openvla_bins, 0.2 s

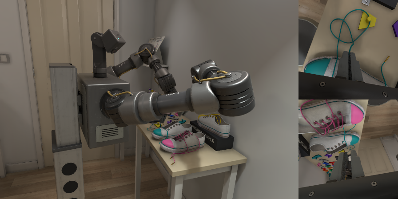R 162 69 936, -31 64 70, -88 8 -47, 12. L 82 134 1196, -20 82 53, 88 -9 47, 2. Base. Camera 507, 4 -97 -25

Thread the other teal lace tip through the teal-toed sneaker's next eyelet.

128 128 128 128 128 128 29 129 131 125 128 128 128 13 128 128 128
